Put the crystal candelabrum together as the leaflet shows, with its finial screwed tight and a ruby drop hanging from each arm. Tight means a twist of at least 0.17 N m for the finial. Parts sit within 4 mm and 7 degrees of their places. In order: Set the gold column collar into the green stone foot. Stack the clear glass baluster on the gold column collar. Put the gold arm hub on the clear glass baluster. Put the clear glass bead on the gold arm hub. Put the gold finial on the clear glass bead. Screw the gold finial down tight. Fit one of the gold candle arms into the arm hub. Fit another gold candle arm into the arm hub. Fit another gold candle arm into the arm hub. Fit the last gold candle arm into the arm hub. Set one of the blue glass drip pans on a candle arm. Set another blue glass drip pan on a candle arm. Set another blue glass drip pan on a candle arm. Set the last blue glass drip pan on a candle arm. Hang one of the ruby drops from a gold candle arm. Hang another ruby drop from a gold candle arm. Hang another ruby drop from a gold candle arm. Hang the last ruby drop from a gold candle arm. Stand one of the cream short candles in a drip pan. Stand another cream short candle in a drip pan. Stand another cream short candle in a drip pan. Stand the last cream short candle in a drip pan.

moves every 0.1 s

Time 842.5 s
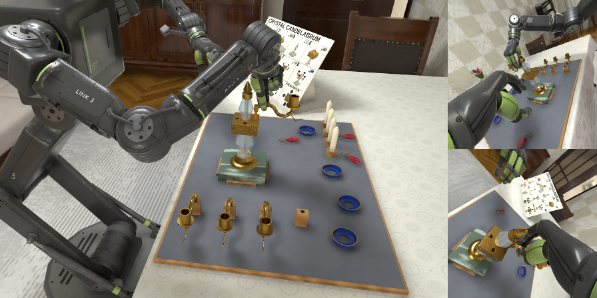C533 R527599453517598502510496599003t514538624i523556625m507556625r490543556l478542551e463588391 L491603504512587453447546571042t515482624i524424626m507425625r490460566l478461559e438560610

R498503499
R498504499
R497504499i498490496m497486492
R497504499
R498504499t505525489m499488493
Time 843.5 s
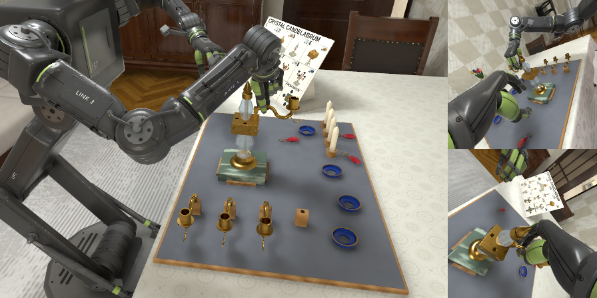C533 R527601453517598503510496599002t515539623i525556625m505555625r490543556l478542551e463589391 L491603504512587453447546571042t515482624i524424626m507425625r490460566l478461559e438560610

R497502499
R497503500
R497502500i497487495m499487494
R497501500t504518492i497487495
R497502500t502518492m498491495
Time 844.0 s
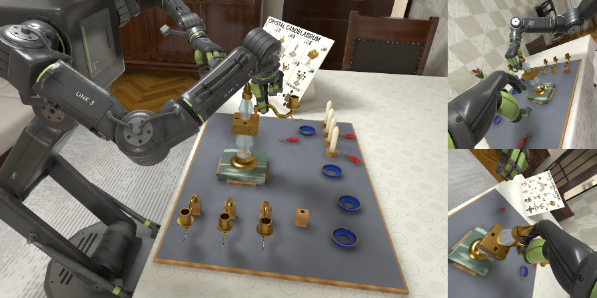C533 R527602453517598503510496599000t516543622i523553625m507549623r490543556l478542551e462590390 L491603504512587453447546571042t515482624i524424626m507425625r490460566l478461559e437560610

R497502500
R497502499t501519492i498488495
R498502499
hold
hold
hold
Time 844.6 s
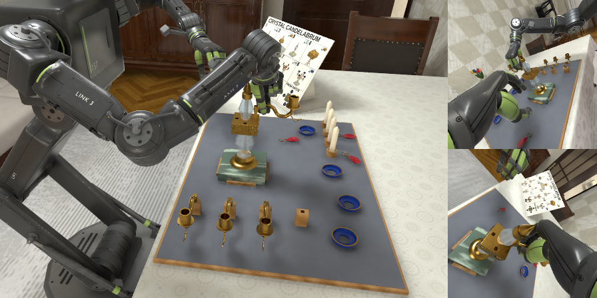C533 R527603453517598503510496599000t515545622i523552624m504549623r490543556l478542551e462590391 L491603504512587453447546571042t515482624i524424626m507425625r490460566l478461559e438560610

L501500498
L505499497501501500500
L510497496502501501500
L515495495502501502500i500501500
L519492495503502502500
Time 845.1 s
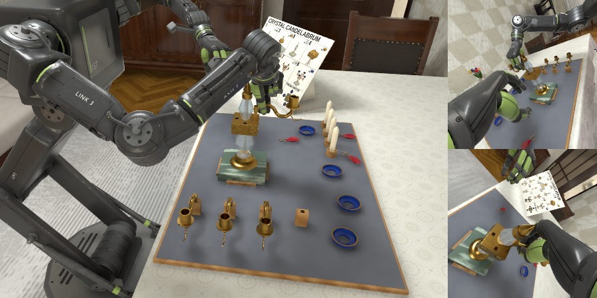C533 R527603453517598503510496599000t515545622i523552624m504549623r490543556l478542551e462590391 L497601503509589455447543573042t515482624i524425626m507425625r490460566l478461559e442558608

L523492495504502503500
L524491495503502503500
L524491496503503503500
L523490496503503502500
L523490494503502502500
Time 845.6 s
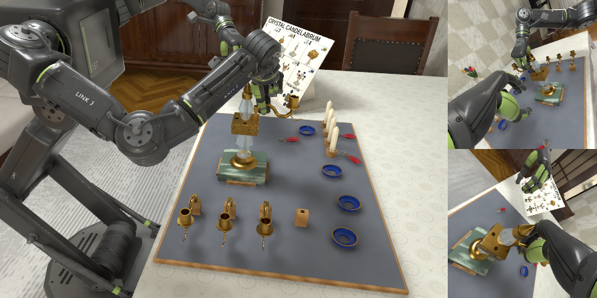C533 R527603453517598503510496599000t515545622i523552624m504549623r490543556l478542551e462590390 L510596501502592460449536578042t515482624i524425626m507425625r490460566l478461559e453553602

L524491494504502503500e521489485
L524491495504502503500t500499500m500501500
L524490496503502502500
L522491495503502502500
L522492493503503502500
